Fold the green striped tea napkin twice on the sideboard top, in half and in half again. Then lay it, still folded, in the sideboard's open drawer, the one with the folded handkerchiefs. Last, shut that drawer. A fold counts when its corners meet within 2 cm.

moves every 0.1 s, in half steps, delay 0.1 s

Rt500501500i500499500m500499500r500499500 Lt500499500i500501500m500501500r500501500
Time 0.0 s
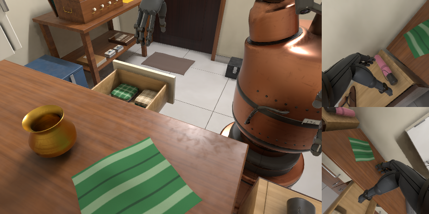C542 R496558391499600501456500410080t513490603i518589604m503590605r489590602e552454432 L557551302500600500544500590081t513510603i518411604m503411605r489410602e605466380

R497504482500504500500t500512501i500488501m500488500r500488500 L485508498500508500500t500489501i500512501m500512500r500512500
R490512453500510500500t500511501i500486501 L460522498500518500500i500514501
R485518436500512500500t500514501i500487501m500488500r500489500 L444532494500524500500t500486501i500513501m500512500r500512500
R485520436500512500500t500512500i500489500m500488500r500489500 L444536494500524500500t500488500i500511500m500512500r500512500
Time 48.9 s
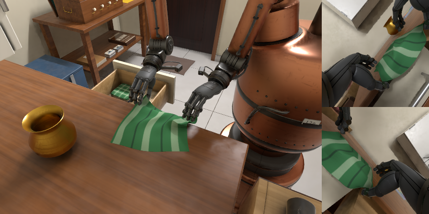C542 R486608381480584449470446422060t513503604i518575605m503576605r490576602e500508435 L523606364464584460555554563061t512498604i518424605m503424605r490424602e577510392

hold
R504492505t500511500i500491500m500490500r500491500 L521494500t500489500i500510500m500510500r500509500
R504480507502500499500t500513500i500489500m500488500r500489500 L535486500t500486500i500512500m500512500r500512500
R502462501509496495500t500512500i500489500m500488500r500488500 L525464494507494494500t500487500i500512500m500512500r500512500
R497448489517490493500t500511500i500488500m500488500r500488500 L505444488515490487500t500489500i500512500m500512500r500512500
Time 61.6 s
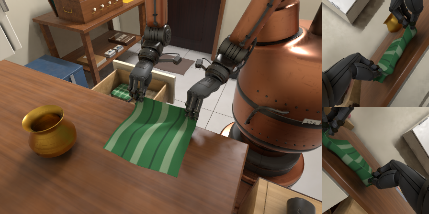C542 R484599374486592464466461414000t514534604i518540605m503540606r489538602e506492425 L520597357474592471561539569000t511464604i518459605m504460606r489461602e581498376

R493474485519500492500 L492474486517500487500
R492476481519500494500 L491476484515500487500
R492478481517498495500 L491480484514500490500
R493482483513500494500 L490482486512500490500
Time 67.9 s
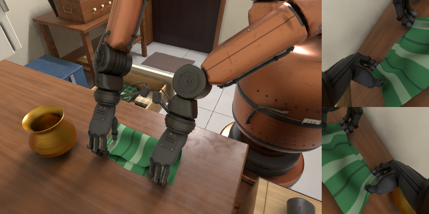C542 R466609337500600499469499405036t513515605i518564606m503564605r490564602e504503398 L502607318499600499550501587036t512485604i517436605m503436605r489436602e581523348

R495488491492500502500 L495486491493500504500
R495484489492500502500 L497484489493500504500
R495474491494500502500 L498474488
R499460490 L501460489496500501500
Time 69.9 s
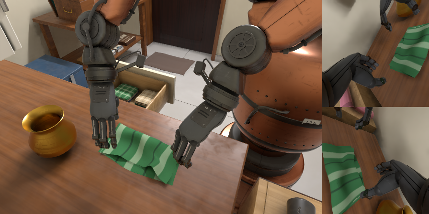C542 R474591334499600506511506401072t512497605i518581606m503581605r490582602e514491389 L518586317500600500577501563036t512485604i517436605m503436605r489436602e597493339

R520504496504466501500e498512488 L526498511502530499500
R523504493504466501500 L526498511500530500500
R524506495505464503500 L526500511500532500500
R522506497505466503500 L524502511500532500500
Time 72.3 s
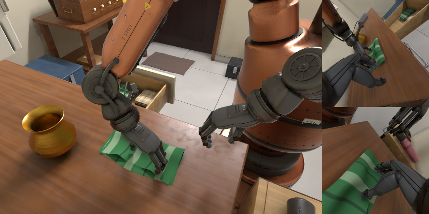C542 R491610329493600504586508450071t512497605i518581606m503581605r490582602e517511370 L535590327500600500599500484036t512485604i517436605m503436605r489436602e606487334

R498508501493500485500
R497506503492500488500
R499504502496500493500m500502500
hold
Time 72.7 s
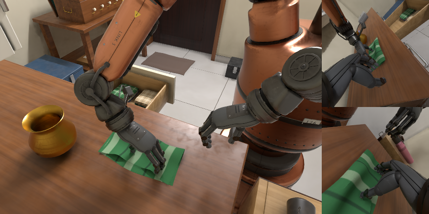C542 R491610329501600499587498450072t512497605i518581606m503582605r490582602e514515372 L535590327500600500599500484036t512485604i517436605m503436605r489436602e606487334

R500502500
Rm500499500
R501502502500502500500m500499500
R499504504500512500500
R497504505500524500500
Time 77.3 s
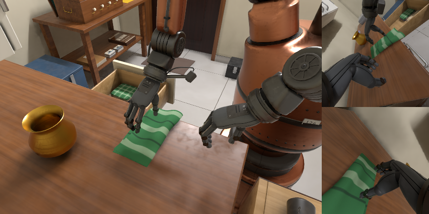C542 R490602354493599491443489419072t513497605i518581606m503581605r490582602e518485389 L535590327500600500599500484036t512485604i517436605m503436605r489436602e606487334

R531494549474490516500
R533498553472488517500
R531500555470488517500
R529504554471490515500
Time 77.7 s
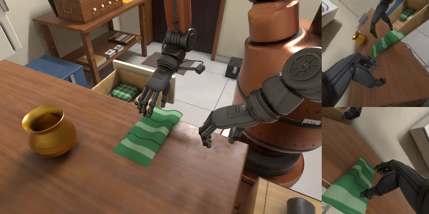C542 R498600365481593467454462419071t513497605i518581606m503581605r490582602e509494397 L535590327500600500599500484036t512485604i517436605m503436605r489436602e606487334

R524514545476492511500
R516522533481494508500
R510516518
R504506505496498501500
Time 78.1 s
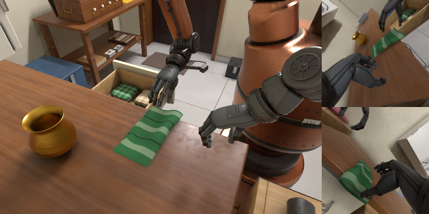C542 R503603374476584452462446425071t513497605i518581606m503581605r490582602e502507402 L535590327500600500599500484036t512485604i517436605m503436605r489436602e606487334

hold
hold
R499520496
R498540494
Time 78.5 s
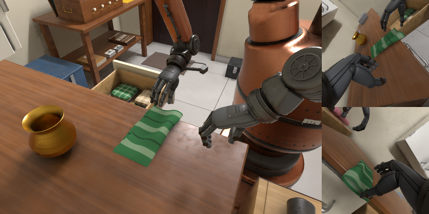C542 R503604374476584451463445425071t513497605i518581606m503581605r490582602e501510401 L535590327500600500599500484036t512485604i517436605m503436605r489436602e606487334

R496548493
R495550491
R498540492
R499526496
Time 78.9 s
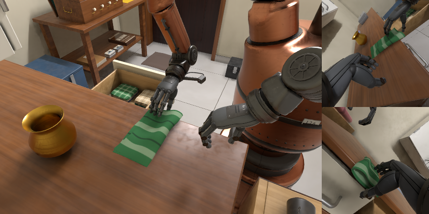C542 R502613372476584451463445425071t513497605i518581606m503581605r490582602e499518400 L535590327500600500599500484036t512485604i517436605m503436605r489436602e606487334

R499512498
R498504499
R495502491502500499500
R493502485i500499500
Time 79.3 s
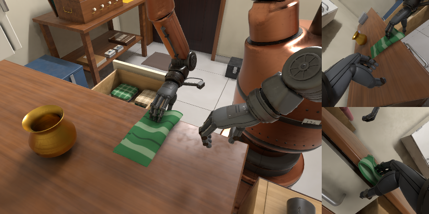C542 R502617371476583450463445425073t513497605i518582605m503582605r490582602e499522400 L535590327500600500599500484036t512485604i517436605m503436605r489436602e606487334

R495500489
R499498496
R500490500
R500482500
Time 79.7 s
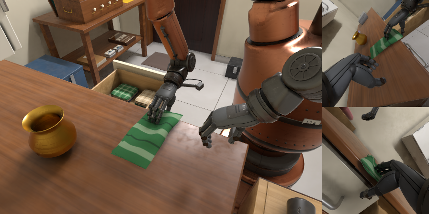C542 R501617370476584451463445425072t513497605i518582605m503582605r490582602e500520399 L535590327500600500599500484036t512485604i517436605m503436605r489436602e606487334

R502486499
hold
hold
hold
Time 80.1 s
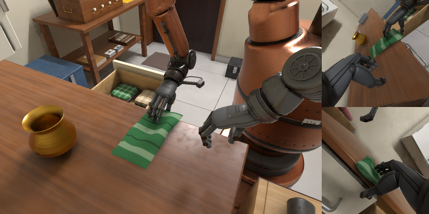C542 R501614369476584451463446425072t513497605i518581605m503581605r490582602e500518399 L535590327500600500599500484036t512485604i517436605m503436605r489436602e606487334

R496496495t500511500i500489500m500488500r500489500
R495494489
R497494490t500510500i500490500m500490500r500489500
R499494496t500503500m500496500r500496500
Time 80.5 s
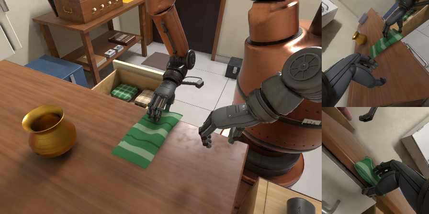C542 R500614368476584451463446425051t513507605i518571606m503570605r490571602e500517398 L535590327500600500599500484036t512485604i517436605m503436605r489436602e606487334

R500488500t500503500r500498500
R501482502t500506500i500496500m500498500r500495500
R501478502t500502500i500499500m500499500r500499500
R502478501t500507499i500495499m500496499r500494500
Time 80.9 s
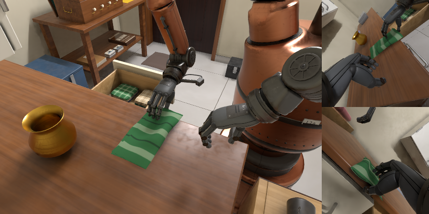C542 R500611368476584451463446425044t513511605i518568606m503568605r490568602e501514399 L535590327500600500599500484036t512485604i517436605m503436605r489436602e606487334

R500478500t500499500i500501500m500501500r500502500
R499482498m500501500
R499488498
Re502498493
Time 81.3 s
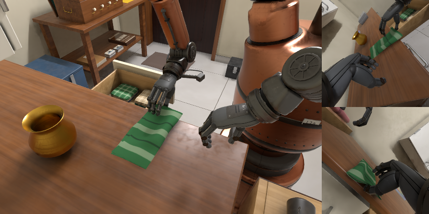C542 R500606368476584451463446425044t513511605i518568606m503568605r490569602e502509399 L535590327500600500599500484036t512485604i517436605m503436605r489436602e606487334

hold
hold
hold
Rt500503500i500497500m500497500r500496500
Rt500505500i500495500m500495500r500495500
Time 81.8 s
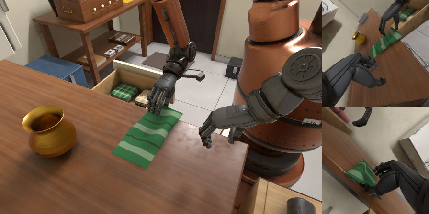C542 R500606368476584451463446425044t513511605i518568606m503568605r490568602e502509398 L535590327500600500599500484036t512485604i517436605m503436605r489436602e606487334

Rr500495500
Rt500505500i500494500m500495500r500495500
Rt500505500i500494500m500495500r500494500
Ri500494500m500495500r500494500
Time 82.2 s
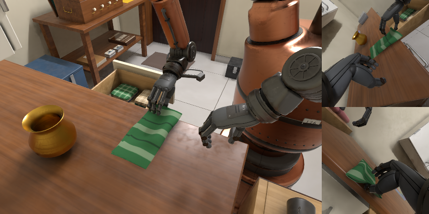C542 R500606368476584451463446425032t513517605i518561606m503562605r490562603e502509398 L535590327500600500599500484036t512485604i517436605m503436605r489436602e606487334

Rt500505500i500494500m500495500r500494500
Rt500505499i500494499m500495500r500494500
Rt499506499i500494499m500495500r500494500
Rt499505500i500494500m500495500r500494500
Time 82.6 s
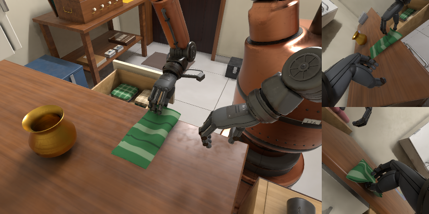C542 R500606368476584451463446425019t513522604i518553605m503555605r490554603e502509398 L535590327500600500599500484036t512485604i517436605m503436605r489436602e606487334

Rm500495500r500494500
Rt500503500i500496500m500495500r500494500
Rt500505500i500494500m500495500r500494500
Rt500505500m500495500r500494499
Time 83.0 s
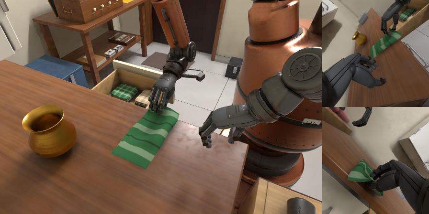C542 R500606368476584451463446425009t512527605i518548605m503550605r490547603e502509398 L535590327500600500599500484036t512485604i517436605m503436605r489436602e606487334

Rt500505500i500494500m500495500r500494499
Rt500505500i500494499m500495500r500494500
Rt500505500i500494499m500495500
Rt500506500i500494498m500495500r500496500
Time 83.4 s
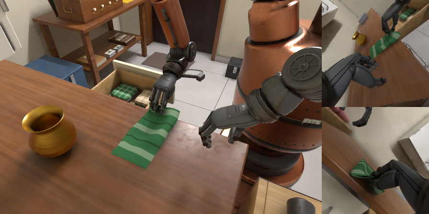C542 R500606368476584451463446425001t512530605i518543606m503544606r490541603e502509398 L535590327500600500599500484036t512485604i517436605m503436605r489436602e606487334

Rt500508499m500494499
Rt501516495i499491497m500495498
Rt504533485i497483491m501490494
Rt506545473i495476486m502486491
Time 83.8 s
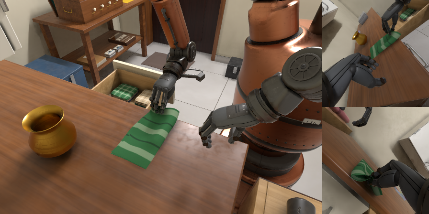C542 R500606368476584451463446425000t512530606i519541605m502542606r489539603e502509398 L535590327500600500599500484036t512485604i517436605m503436605r489436602e606487334

Rt507544472i495475485
Rm503486492
Rt507543473
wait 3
R499482496509500495500
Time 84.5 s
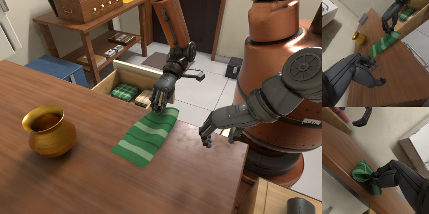C542 R500606368476584451463446425000t512532606i518541605m503543606r489539603e502509398 L535590327500600500599500484036t512485604i517436605m503436605r489436602e606487334

R496466493517500493500
R495462489519500492500
R493466485520500490500
R493466483522500489500
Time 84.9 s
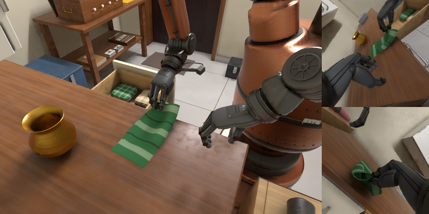C542 R499600366481590461460457419000t512532606i518541605m503543607r489539603e509493397 L535590327500600500599500484036t512485604i517436605m503436605r489436602e606487334

R490466480524500489500
R488470474524500489500
R485478471526500488500
R481490466528500488500
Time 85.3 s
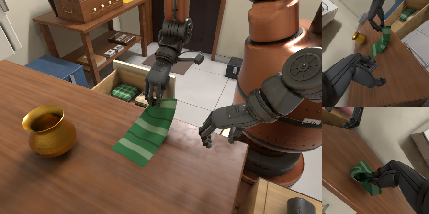C542 R497594361489597478457476413000t512532605i518541605m503543607r489539603e519479398 L535590327500600500599500484036t512485604i517436605m503436605r489436602e606487334

R478498461528500488500
R477504457525502486500
R476508455525502486500
R475518453526500488500
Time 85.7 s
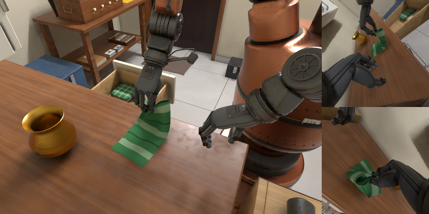C542 R492594353500600498455498411000t512533605i518542605m503544607r490538602e521477394 L535590327500600500599500484036t512485604i517436605m503436605r489436602e606487334

R475530453524500489500
R476536455520500492500
R475534459515500493500
R478528463509500495500
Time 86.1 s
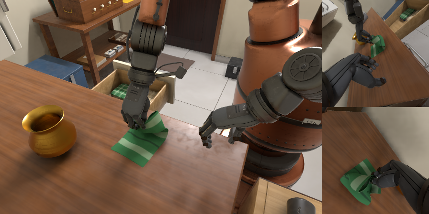C542 R486601343508599515455516412000t513533605i518542606m503544607r490538602e514487394 L535590327500600500599500484036t512485604i517436605m503436605r489436602e606487334

R481522470
R491512484
R498504494
hold
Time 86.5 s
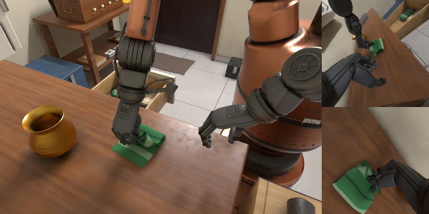C542 R483605338509598517455520413000t513533605i518543606m503544607r490538602e510493394 L535590327500600500599500484036t512485604i517436605m503436605r489436602e606487334

hold
R494502495510504497500
R490504488519506492500
R488506487522506489500
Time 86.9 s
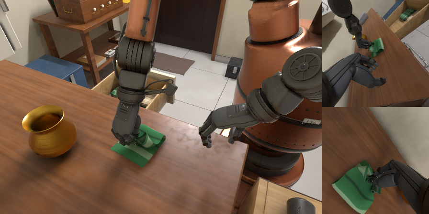C542 R482605338511597522454525415000t513533605i518543606m503544607r490538602e508496394 L535590327500600500599500484036t512485604i517436605m503436605r489436602e606487334

R486506488523506487500
R487506485523506487500
R488508487521506487500t506541474
R490508488519504488500
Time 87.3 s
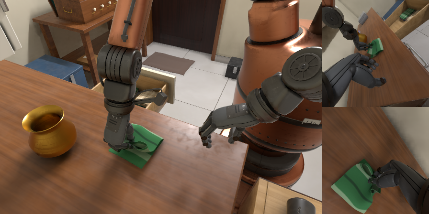C542 R479606335522590537453543423000t513533605i518543606m503544608r490538602e506506390 L535590327500600500599500484036t512485604i517436605m503436605r489436602e606487334

R491506492516502491500
hold
R499500498502500499500
Rm502483490
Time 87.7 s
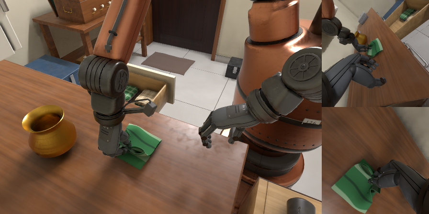C542 R478607334528585545455553428000t513534605i518543606m503544608r490538602e506511387 L535590327500600500599500484036t512485604i517436605m503436605r489436602e606487334

hold
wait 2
R501500502
Rt505536479i496477488m502487492r500502500
R500498500t502516492i499495498m501499497r500507500
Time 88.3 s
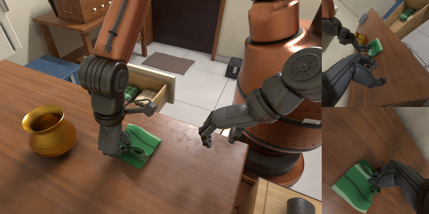C542 R478607334528585545455553428000t513534605i518543606m503544608r490538602e506510387 L535590327500600500599500484036t512485604i517436605m503436605r489436602e606487334

Rt500493499i499510500m501509498r499515500
R500496500t500487499i499514499m502514498r499518500
Rt500484500i499515498m502514498r500514500
Rt500489500i500510499m501508499r501508500
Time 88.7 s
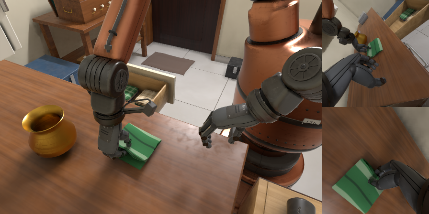C542 R478607334528585545455553428014t513527604i518553606m503554605r489554602e506510387 L535590327500600500599500484036t512485604i517436605m503436605r489436602e606487334

Rt500496500i500503500m500503500
hold
Rm500499501
hold
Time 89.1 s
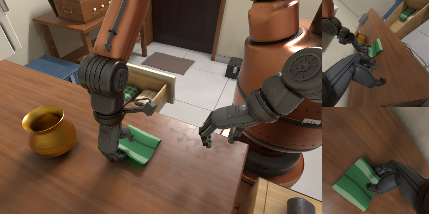C542 R478607334528585545455553428027t513520604i518559605m503559605r490559602e506510387 L535590327500600500599500484036t512485604i517436605m503436605r489436602e606487334

R499500498
R495500491
R491498484498500501500
R490494480495500504500
R488492481491500505500
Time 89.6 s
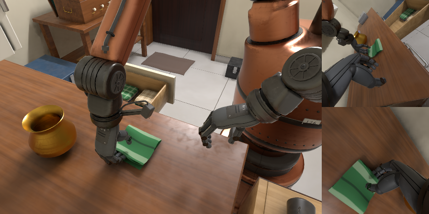C542 R476606331527586543454551427026t513520604i518559605m504559605r490559602e506512385 L535590327500600500599500484036t512485604i517436605m503436605r489436602e606487334

R492490486489500505500
R496488493490498507500e496488516
R499484496488492508500
R499484496487488506500
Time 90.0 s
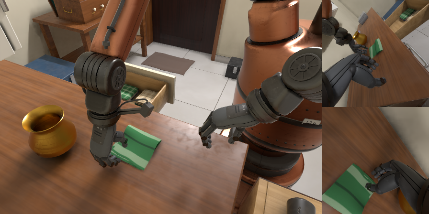C542 R475604328521591537454542422026t513520604i518559605m504559605r490559602e506510388 L535590327500600500599500484036t512485604i517436605m503436605r489436602e606487334

R499482498487486506500
R502484499487482506500
R502486501487478506500
R502490501487476506500
